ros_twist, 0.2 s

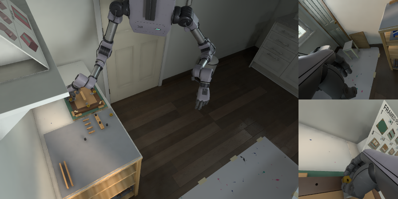R 415 -520 63, 2 -3 -100, 12 -99 3, 17, tips 14 31 124, 22 62 125, 5 64 125, -12 42 56, -28 39 51. L 402 402 202, 1 0 -100, -100 1 -1, 34, tips 15 -23 124, 23 -71 125, 5 -71 125, -11 -40 66, -27 -38 60. Base. Camera 1288 117 1142, -68 -4 -73, -14 99 8

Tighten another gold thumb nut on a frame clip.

right_twist: {linear: {x: -0.001, y: -0.004, z: 0.000}, angular: {x: 0.00, y: 0.03, z: -2.03}}
right_gripper: {position: 0.002}
right_thumb: {thumb_x: 0.000, thumb_y: 0.000, thumb_z: 0.000}
right_index: {index_x: 0.000, index_y: 0.000, index_z: 0.000}
right_middle: {middle_x: 0.000, middle_y: 0.000, middle_z: 0.000}
right_ring: {ring_x: -0.001, ring_y: 0.005, ring_z: 0.000}
right_little: {little_x: -0.002, little_y: 0.007, little_z: -0.008}
left_twist: {linear: {x: 0.000, y: 0.000, z: 0.000}, angular: {x: 0.00, y: 0.00, z: 0.00}}
left_gripper: {position: 0.034}
left_thumb: {thumb_x: 0.000, thumb_y: 0.000, thumb_z: 0.000}
left_index: {index_x: 0.000, index_y: 0.000, index_z: 0.000}
left_middle: {middle_x: 0.000, middle_y: 0.000, middle_z: 0.000}
left_ring: {ring_x: 0.000, ring_y: 0.000, ring_z: 0.000}
left_little: {little_x: 0.000, little_y: 0.000, little_z: 0.000}
cmd_vel: {linear: {x: 0.000, y: 0.000}, angular: {z: 0.00}}
